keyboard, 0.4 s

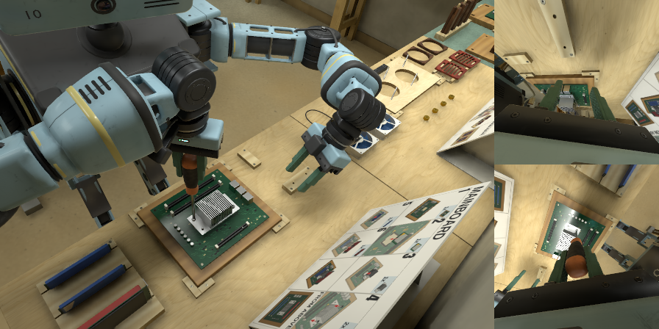R -64 514 430, 1 100 2, -99 0 15, 29. L 168 627 524, -50 85 -19, 36 0 -93, 53. Base. Camera 721, 6 75 66, 100 -8 0

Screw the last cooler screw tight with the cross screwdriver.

R> f3 x29
